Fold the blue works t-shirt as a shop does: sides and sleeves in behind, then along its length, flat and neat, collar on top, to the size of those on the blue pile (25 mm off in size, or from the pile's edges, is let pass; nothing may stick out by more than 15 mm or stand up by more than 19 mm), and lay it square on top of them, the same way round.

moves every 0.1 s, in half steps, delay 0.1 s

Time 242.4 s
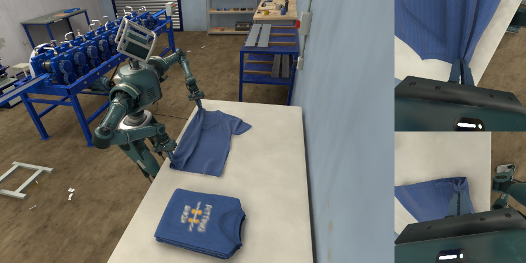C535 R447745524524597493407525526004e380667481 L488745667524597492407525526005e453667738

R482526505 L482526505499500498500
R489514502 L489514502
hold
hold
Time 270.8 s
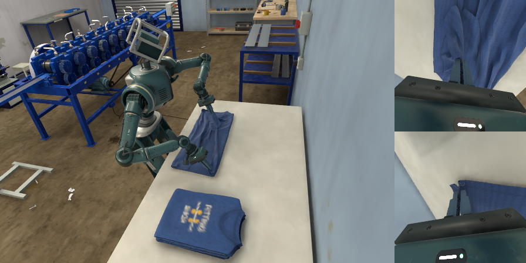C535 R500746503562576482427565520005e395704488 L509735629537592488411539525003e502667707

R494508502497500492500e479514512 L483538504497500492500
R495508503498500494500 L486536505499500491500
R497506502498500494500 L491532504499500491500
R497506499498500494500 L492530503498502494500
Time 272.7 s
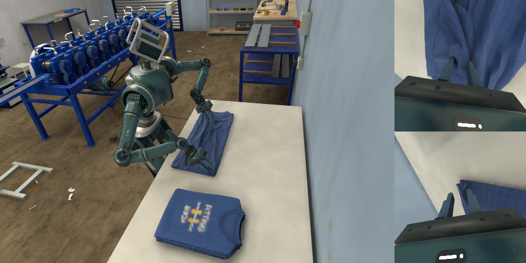C535 R501746503568571480432571519030e392706490 L508745629545588486415547524030e501676706

R494502502502500503500 L494502502502500503500
R485504503502500506500 L488502503503500508500
R481504504503500508500 L486500505502500511500
R477504506503500508500 L485500506502500511500
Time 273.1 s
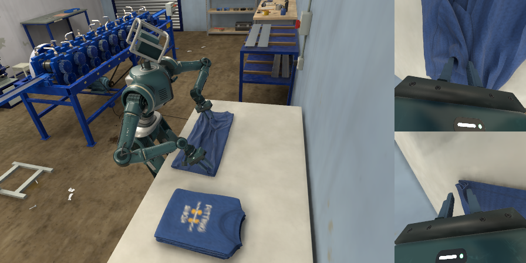C535 R499746503566572481430569520030e392705490 L506745629543590487414545525030e501676706

R477504506502500511500 L482500505503500512500
R476504507503500512500 L479502505505500514500
R474502508505500514500 L480502506506500515500
R473502506503500515500 L480502506506500515500
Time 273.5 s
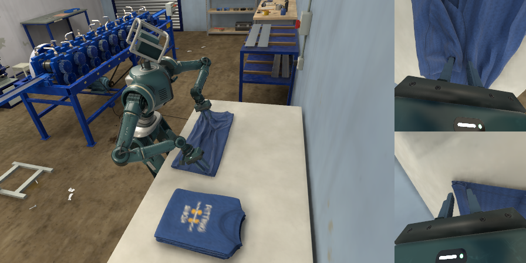C535 R494747505561578483425563521030e391702488 L502746631534593489410536525030e501675707

R473504506503500515500 L476500507504500517500
R471504507506500515500 L474500508504500517500
R471502507505500518500 L472500509505500518500e502490499
R471500507505500518500 L471500507505500518500e503490498
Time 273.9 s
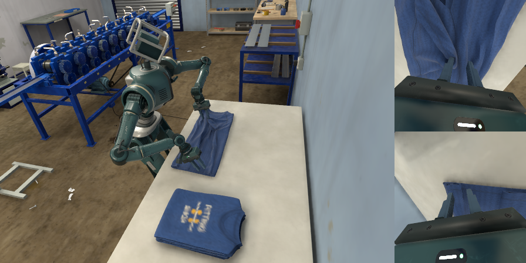C535 R488748506551584485419553523030e390698486 L497746632522597493407523527030e501674707

R474498508505500518500 L476500507505500518500
R477494506505500518503 L478498507505500518500
R480484506506500520500 L482494505506500515500
R482474505506500520500 L486486505506500515503
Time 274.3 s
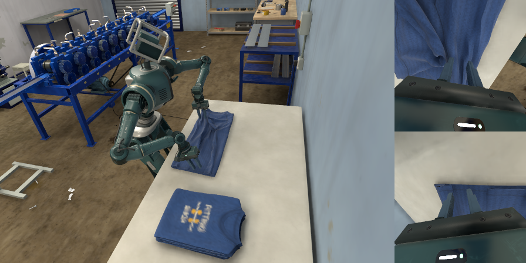C535 R483747508539591488412541525033e392696485 L492745634508600496404509527030e501672707

R486470505505500518500 L489474502503500515500
R488468503504500517500 L491464501503500512503
R492468503504500517500 L494462502503500512500
R496470501505500514503 L498464501502500511500
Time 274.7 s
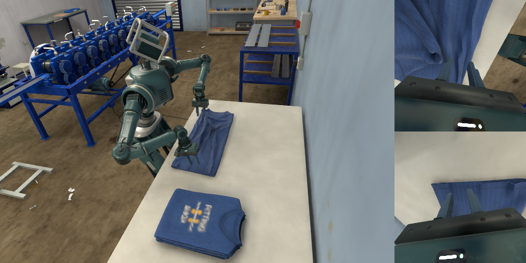C535 R479741509526596492407527526033e396694483 L489740635498600500404498528035e502669707

R496472501503500512500 L500466500503500508500
R496470501503500512500 L501466497503500508503
R498470501503500512500 L501468494502500506500
R498472501502500511503 L504470495502500506500
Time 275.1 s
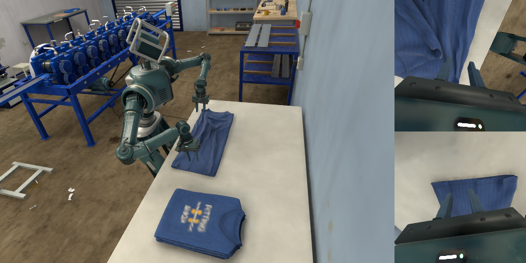C535 R478734509516599495405517527036e401695483 L488732634491600501404491528038e502665707

R498474501501500509500 L504470492
R500474500503500508500e514500500 L503472493502500503500e506480491
R500476500503500508500e517486493 L504474495
R499480498502500506500e513482491 L505478494501500502503
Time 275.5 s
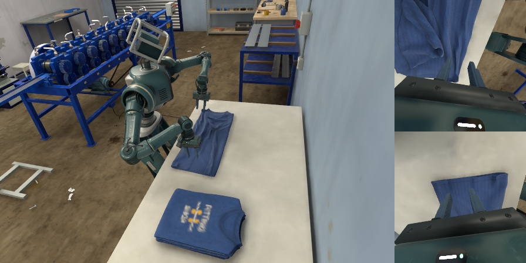C535 R478728509509600497404510527039e406695483 L489726633488599503405487527038e503662706

Re507490495
R500496500 L500496500
hold
R500500500
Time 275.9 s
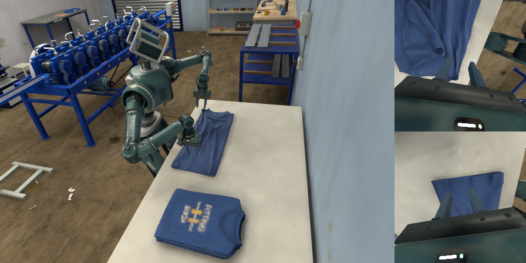C535 R478725509507600498404507527039e408692482 L490723632487599503405486527041e503661705

hold
hold
R506502501500508500503 L506502498499504498500
R514502503500514500507e514500500 L512504497497508499500
R517502503501518502500e518492498 L515504494497510499500
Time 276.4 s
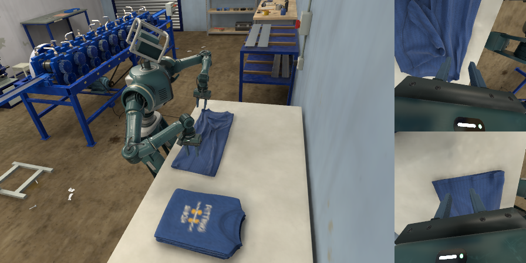C535 R479725509506600498405507531046e409693482 L491723632488599503405487529041e503661705

R519502504503522501504e517490496 L518504495499512498500
R519504504502524499500e518492498 L518506495499512498500
R522504504502524499504e521492498 L518508495498512497500
R523504506502526499500e522492500 L520508494498514497500
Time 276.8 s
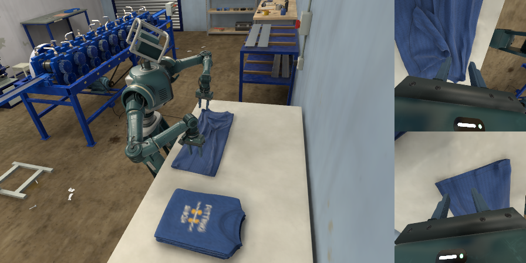C535 R483726510506600498412506546054e413691481 L495724631489599503408488538041e504661704

R523506506503528501505e523494501 L523508494498516497503
R525508505503530501500e525502505 L523510494496516498500
R526508506501530502505e528504505 L523510494496516498500
R526508506500532500500 L524512493498518497500
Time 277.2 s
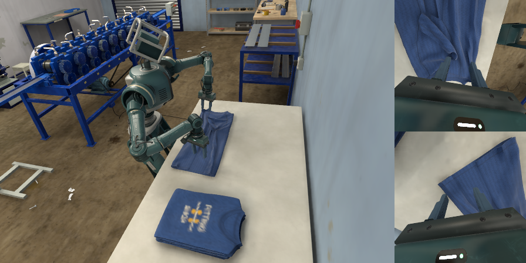C535 R488727511505600499424505565063e418690482 L499726630491600501413491549044e504662703

R526508506502532499505 L525512490498518497500
R526510506503532501500e526506509 L523512491498518497500
R527510508501532502505e528498505 L524514493498518497500
R528512510500534500500e527502508 L524514493498518497500
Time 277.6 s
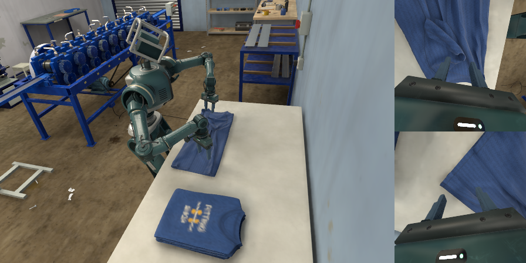C535 R494729513504600499442503581073e424692484 L505729628493600501421494561044e505663702

R527512508502534499506 L524514493498520497503
R527512508503534501500 L524514493498520497500
R528512510501536502506 L524516493498520497504
R531514510501536502500e530500511 L527516489499520496500
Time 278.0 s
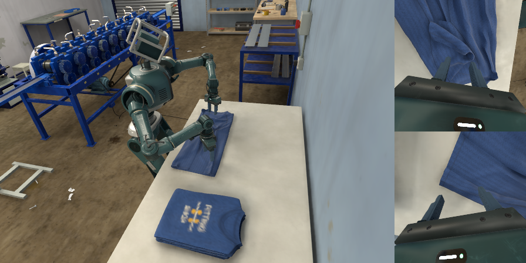C535 R500732515503600499465502594085e430693486 L510732626495600500430497572044e506664700

R531514510501536502506e528496510 L525516488499520496505
R530514511501536502500 L525516488498520497500
R528516512501534502504 L525518490498520497500
R527516511500532500500 L522520490499518496500
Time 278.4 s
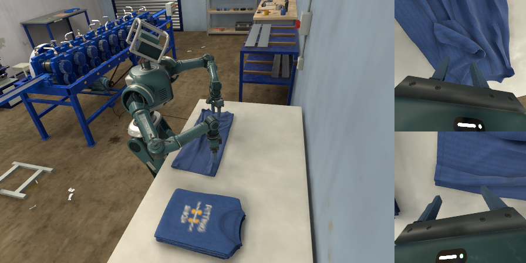C535 R507735518501600499493501600096e437694490 L516736624498600500442499582049e507666697

R524518510500530500503 L518520490499516496500
R520520508500526500500 L514520493499516498500
R514522507500522500500 L510520493499514498500
R512522507500518500500 L507522495499510498500
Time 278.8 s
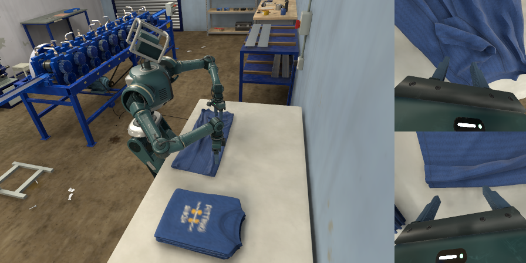C535 R512739519500600499514500599099e442697493 L520740622500600499453500588049e509668695

R508524504500514500500 L502524499500506500500
R504528502500510500500 L500528500500504500500
R501534502500508500500 L500528500500504500500
R501534502500506500500 L500528500500504500500
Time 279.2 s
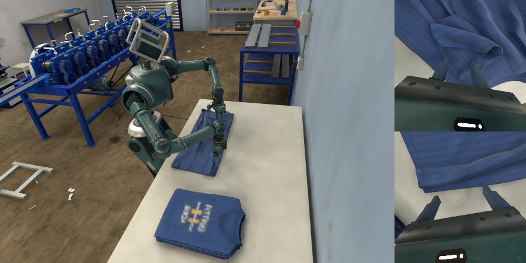C535 R513745520500600500524500597099e443699496 L520746622500600499458501591049e509670693

R499532503500504500500 L497526499
R493520505 L493514497499502498500
R488506503 L488504493e502496496
R482500502 L483500492500500500500
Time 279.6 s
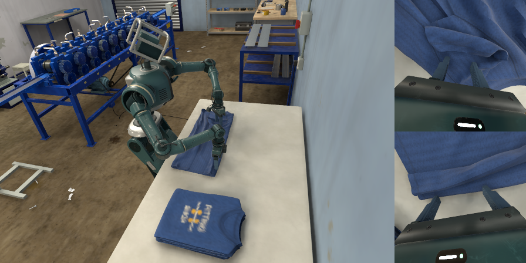C535 R512751521500600500527500596099e442701497 L519750621500600499459501591049e509673693

R479502505 L479498490
R476502507 L477500491
R474502508 L476500490
R474502508 L473500489
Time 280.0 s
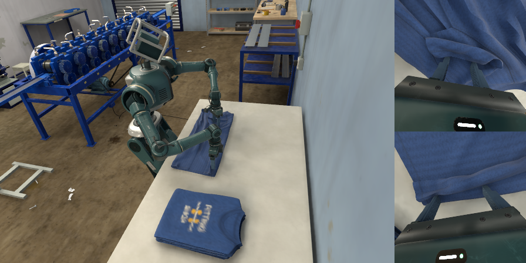C535 R508751522500600500527500596099e438702495 L515750619500600499459501591049e509672691

R472502509 L472500488
R467502508 L471500486
R465504509 L469500487
R465502509 L467498486
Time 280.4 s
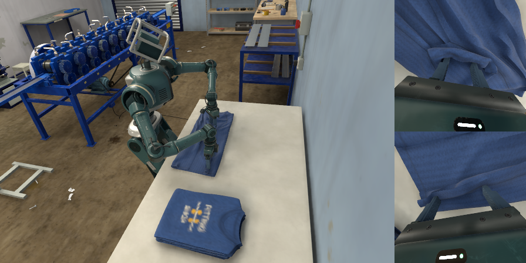C535 R501752524500600500527500596099e434702493 L509750616501600499459501591049e510673689

R466502511 L465498485
R470502509 L465498485
R474502508 L467498484
R480496506 L471496486
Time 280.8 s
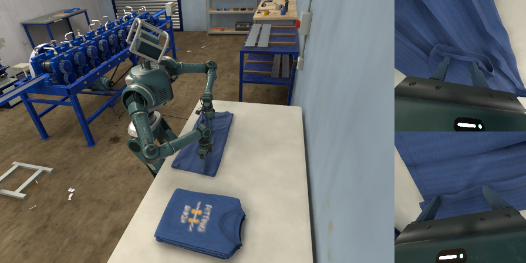C535 R494752526500600500527500596099e428702491 L501750613501600499459501591049e511674685

R483492504 L476494490
R486486505 L480490492
R488480503 L484484494
R489474502 L487478495
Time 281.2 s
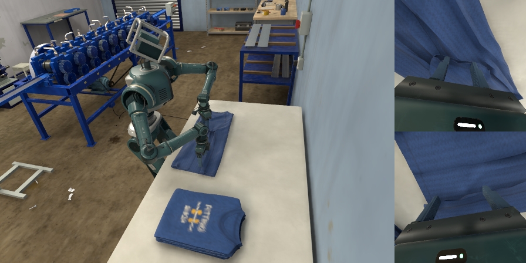C535 R490750527500600500527500596099e426701489 L496748611501600499459501591049e512675682

R489470502 L488476493
R492468503 L489474495
R494466502 L491470497
R496466501 L493470497
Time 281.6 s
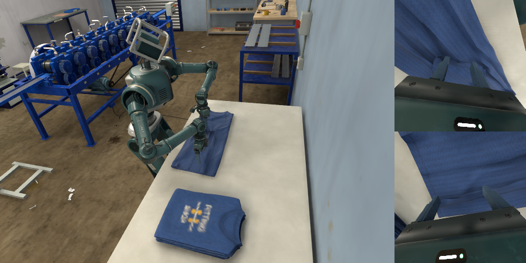C535 R488743528500600500527500596099e425699488 L493742610501600499459501591049e512673681

R497468499 L496472498
R498472501e509480492 L496474498e503480498
R498476501e508476490 L499476498
R500486500 L500486500
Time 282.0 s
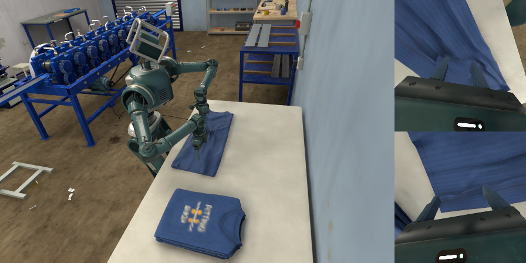C535 R488736528500600500527500596099e426696486 L492736609501600499459501591049e513669681

L500496500
hold
hold
R490500500499500503497 L508500494500506500500
R479498497499500503491 L518498488500512500500
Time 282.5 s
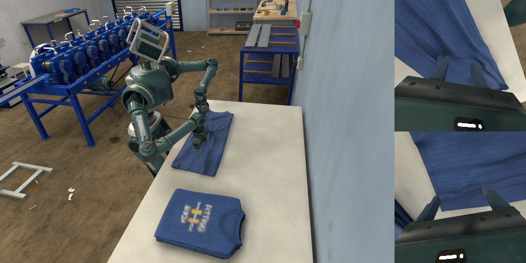C535 R488735528500600500527500596099e427695486 L492735609501600499459501591049e513668681

R472498495501500502500 L525496483500514500500
R469498494502500503494 L529496483500518500500
R465498495502500506500 L533496480500520500500
R463498496502500506492 L535496476500522500500
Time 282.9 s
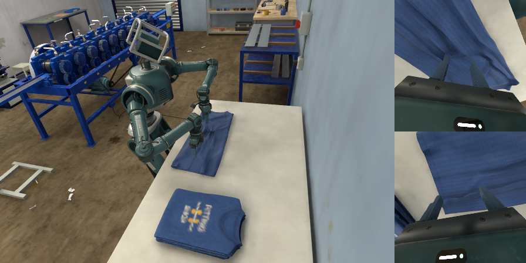C535 R482735527498600500527500596084e423693484 L497734606500600499470501595049e514667679

R461498493502500506500 L536496475500522500500
R458496492502500506493 L538494474500524500500
R457496493502500506500 L538494474499524498500
R457498493502500506493 L541496475499524498497
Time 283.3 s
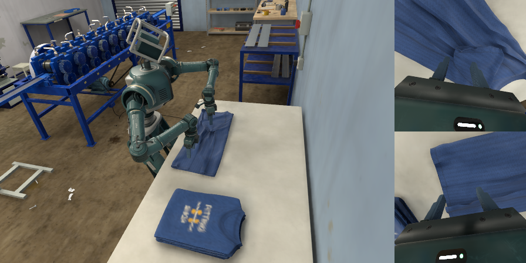C535 R473734526493600502527500596070e416690481 L505733601499600499487501599049e514666674

R457498493503500508500 L540496473500526500497
R458496495502500506493 L538494474500524500500
R459496494502500506500 L536494475499522498500
R461496493502500506495 L536496478501522497500
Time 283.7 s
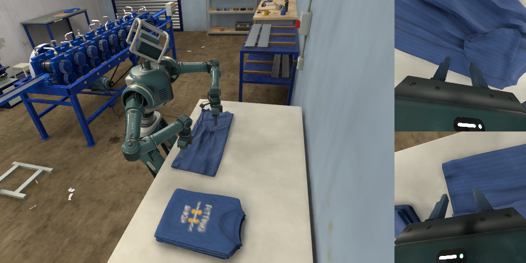C535 R464733524489599503527500596056e409685479 L514732595499600499506501600046e515666669

R465498495502500506500 L533496480501522497500
R468498495501500504496 L530496480500518500500
R471498496501500504500 L525498483500516500500
R476498497 L521498488500514500500
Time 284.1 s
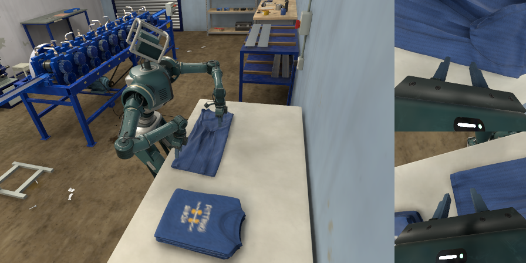C535 R456733523485599504527500596047e402680478 L521731590500600499522501598046e515666665

R487498499501500502500 L512498492
hold
hold
hold
hold
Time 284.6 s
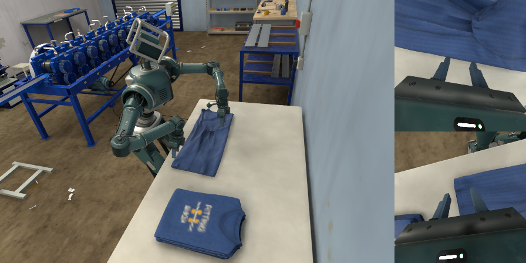C535 R453732522483599504527500596047e400677477 L524731589500600499528501596046e515666662

R501502502 B500499500
R502502503 B500498500
R502500506 B500497500
R503500508 B500496500
R502500511 B500495500
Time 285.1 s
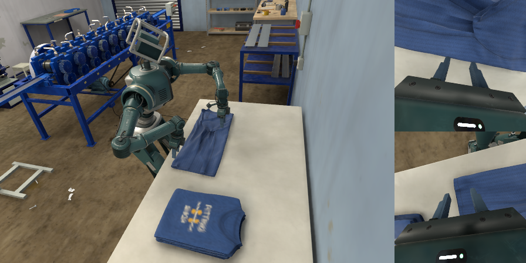C535 R453733522483599504527500596047e400678477 L524731588500600499527501596046e515666662

R503500512 B500494500
R505500514 B500492500
R503500515 B500491500
R504500517 B500491500
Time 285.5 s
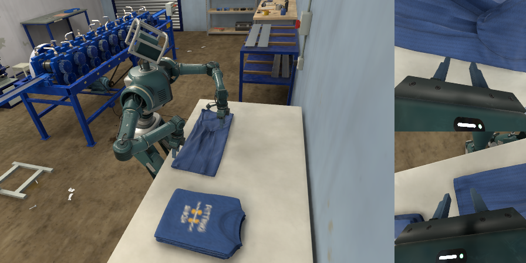C535 R453733522484599504527500596047e402681475 L523731585500600499527501596046e514666659

R506500520 B500491500
R507500522 B500489500
R506500523 B500488500
R506502523 B500488500
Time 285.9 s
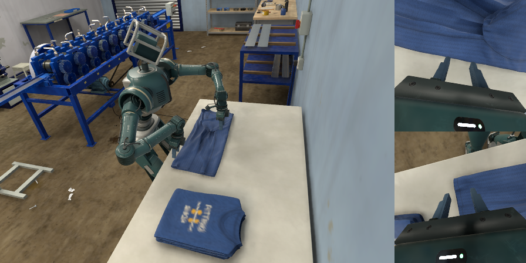C535 R453733522483599504527500596047e405685471 L522731581500600499527501596046e513666655

R507500524 B500487500
R509500528 B500486500
R509500528 B500486500
R509500528 B500485500
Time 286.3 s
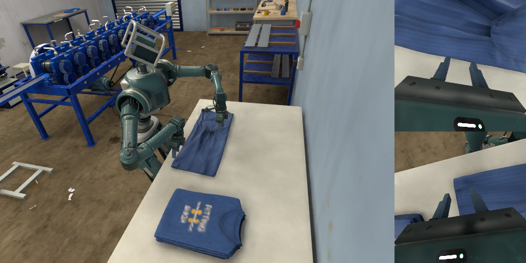C535 R453733523483598505527500596047e409690468 L520731575500600499527501596046e511666649

R509500530 B500485500
R509500530 B500484500
R509500530 B500484500
R509500530 B500484500
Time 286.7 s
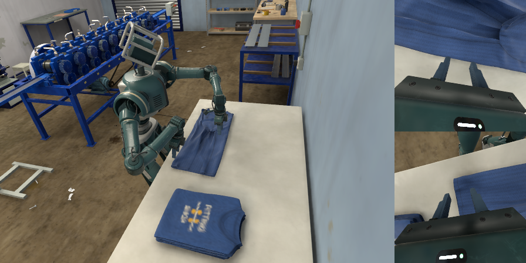C535 R453733523483599504527500596047e414695465 L518731568500600499527501596046e510666643

R510500532 B500483500
R510500532 B500483500
R510500532 B500483500
R511500534 B500483500
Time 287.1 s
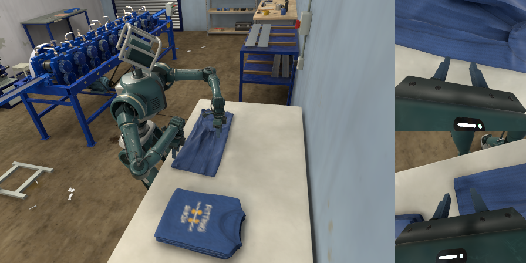C535 R453733522483598505527500596047e419699462 L516731561500600499527501596046e508666636

R510500532 B500483501
R510500532 B500483500
R510500532 B500484500
R509500530 B500484500
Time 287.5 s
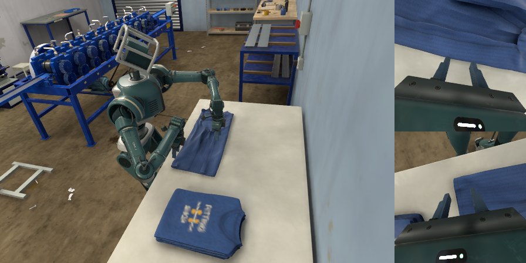C535 R453733523483598505527500596047e425703460 L514731554500600499527501596046e505666629

R509500530 B500484500
R509502530 B500484500
R509500530 B500485500
R509500530 B500485500
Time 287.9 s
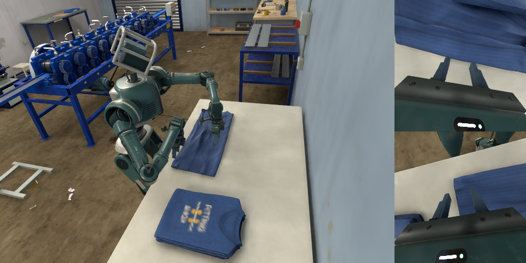C535 R453733523483598505527500596047e429706458 L512731547500600499527501596046e504666622

R509500528 B500486500
R507500524 B500486500
R507500524 B500487500
R507500524 B500488500
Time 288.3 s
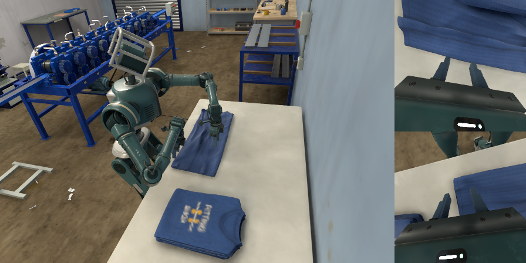C535 R453733523483598504527500596047e433707457 L511731541500600499527501596046e502666616

R506500523 B500489500
R506500520 B500489500
R506500520 B500490500
R505500518 B500491500
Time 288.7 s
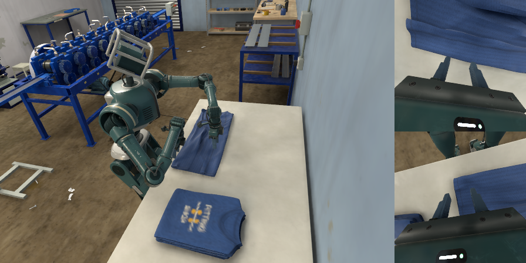C535 R453733523483598504527500596047e435708457 L509731536500600499527501596046e500666611

R506500515e514494510 B500492500
R503500512 B500493500
R502500511 B500494500
R502500511 B500495500
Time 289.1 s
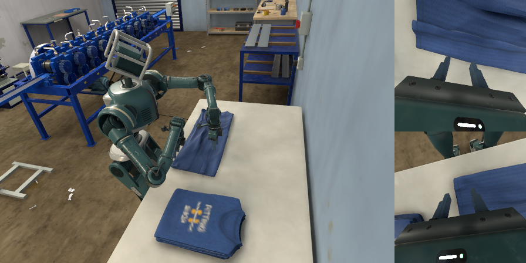C535 R453733523483598505527500596047e437708456 L508731533500600499527501596046e499666607

R503500508 B500496500
R503500505 B500497500
R502500503
hold
